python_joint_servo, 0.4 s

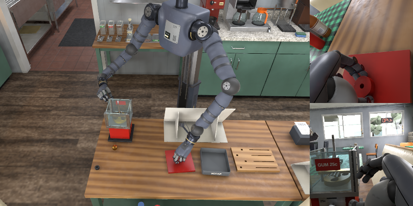R joints 17 23 -19 54 126 -62 -72, 523 -149 962, -1 85 -53, 77 34 53, 41, tips 15 19 124, 24 75 125, 6 75 125, -10 40 66, -21 39 60. L joints 35 59 -96 73 -30 -16 122, 425 425 807, 0 0 -100, -100 1 0, 35, tips 15 -20 125, 24 -70 126, 6 -71 125, -10 -41 66, -22 -39 60. Torso joints 927. Base. Camera 1126 972 2000, -51 -56 -65, -75 66 1
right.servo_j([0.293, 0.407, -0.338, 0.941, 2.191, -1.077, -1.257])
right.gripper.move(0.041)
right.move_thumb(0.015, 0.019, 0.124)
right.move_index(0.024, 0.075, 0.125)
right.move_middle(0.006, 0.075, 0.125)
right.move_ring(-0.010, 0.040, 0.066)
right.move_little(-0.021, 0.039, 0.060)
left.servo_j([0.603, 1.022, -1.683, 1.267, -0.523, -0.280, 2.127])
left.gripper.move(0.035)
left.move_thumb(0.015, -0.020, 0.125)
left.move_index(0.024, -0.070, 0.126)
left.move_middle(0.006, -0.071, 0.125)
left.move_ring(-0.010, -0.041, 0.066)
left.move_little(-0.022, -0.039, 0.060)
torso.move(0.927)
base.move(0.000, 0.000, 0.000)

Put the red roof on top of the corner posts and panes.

right.move_thumb(0.015, 0.018, 0.124)
left.servo_j([0.621, 1.035, -1.700, 1.292, -0.499, -0.289, 2.109])
left.gripper.move(0.016)
left.move_thumb(0.018, -0.054, 0.114)
left.move_index(0.022, -0.055, 0.121)
left.move_middle(0.005, -0.056, 0.120)
left.move_ring(-0.010, -0.041, 0.063)
left.move_little(-0.021, -0.040, 0.058)
